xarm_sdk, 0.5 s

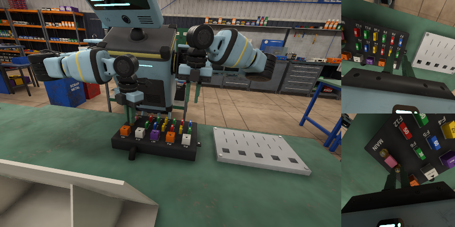R 401 60 73, 0 0 -100, 46 89 0, 13. L 359 291 171, 0 0 -100, 0 100 0, 21. Base. Camera 905 290 371, -89 -12 -44, -16 98 6
right.set_servo_cartesian([401.4, 60.1, 72.8, -179.8, 0.0, 152.8])
right.set_gripper_position(97)
left.set_servo_cartesian([359.5, 291.2, 170.8, 180.0, -0.2, 179.9])
left.set_gripper_position(161)
base.move(0.0, 0.0, 0.0)

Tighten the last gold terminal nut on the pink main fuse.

right.set_servo_cartesian([401.5, 60.2, 72.8, -179.8, 0.1, 152.1])
right.set_gripper_position(213)
left.set_servo_cartesian([359.5, 291.2, 170.7, 180.0, -0.2, 179.8])
left.set_gripper_position(157)
base.move(0.0, 0.1, 0.0)
